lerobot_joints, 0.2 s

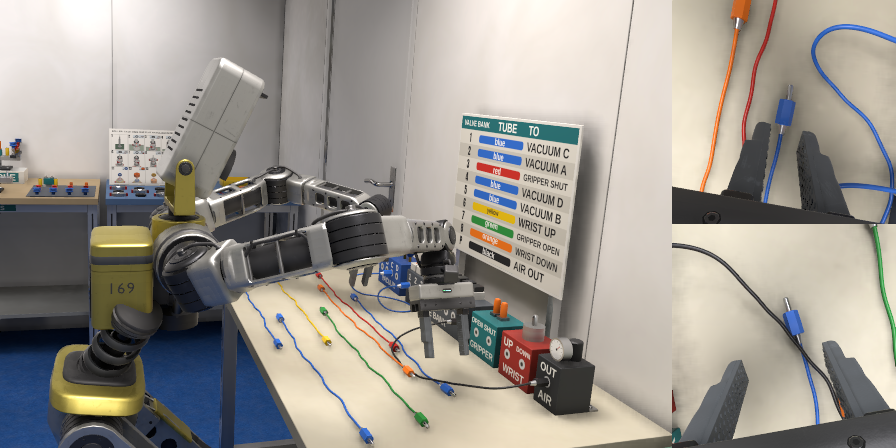R joints 118 39 -119 89 -84 95 -48, 493 -297 67, 1 -37 -93, -100 -1 -1, 60. L joints 108 26 -106 83 -86 102 -37, 497 189 59, 0 37 -93, 100 -1 0, 23. Torso joints 241. Base. Camera -87 -1348 521, 31 93 -19, 95 -31 6
{"right_j1.pos": 118.3, "right_j2.pos": 39.3, "right_j3.pos": -119.3, "right_j4.pos": 89.0, "right_j5.pos": -84.5, "right_j6.pos": 95.0, "right_j7.pos": -47.6, "right_grip.pos": 54, "left_j1.pos": 107.9, "left_j2.pos": 25.8, "left_j3.pos": -105.7, "left_j4.pos": 83.2, "left_j5.pos": -85.9, "left_j6.pos": 102.3, "left_j7.pos": -36.9, "left_grip.pos": 20, "t1.pos": 240.9, "forward.pos": 0.0, "left.pos": 0.0, "turn_left.pos": 0.0}

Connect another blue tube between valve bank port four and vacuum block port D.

{"right_j1.pos": 118.3, "right_j2.pos": 39.3, "right_j3.pos": -119.3, "right_j4.pos": 89.0, "right_j5.pos": -84.5, "right_j6.pos": 95.0, "right_j7.pos": -47.6, "right_grip.pos": 54, "left_j1.pos": 106.4, "left_j2.pos": 28.1, "left_j3.pos": -106.8, "left_j4.pos": 85.0, "left_j5.pos": -87.7, "left_j6.pos": 100.4, "left_j7.pos": -37.1, "left_grip.pos": 19, "t1.pos": 240.9, "forward.pos": 0.1, "left.pos": 0.0, "turn_left.pos": 0.0}
